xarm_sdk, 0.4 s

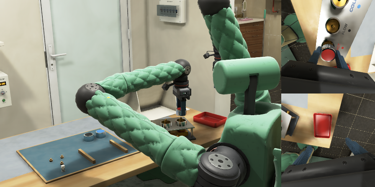R 399 -559 213, 0 0 -100, 9 -100 0, 110. L 474 -281 132, 0 0 -100, 74 -68 0, 46. Camera -335 1214 737, 55 -79 -29, -83 -56 -3
right.set_servo_cartesian([398.8, -559.1, 213.4, 180.0, -0.3, 5.3])
right.set_gripper_position(850)
left.set_servo_cartesian([474.0, -281.1, 131.5, 179.9, -0.3, 47.5])
left.set_gripper_position(355)

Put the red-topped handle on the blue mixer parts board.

right.set_servo_cartesian([398.5, -559.1, 213.6, 180.0, -0.3, 5.3])
left.set_servo_cartesian([488.2, -270.4, 165.5, 179.9, -0.3, 47.4])
left.set_gripper_position(282)
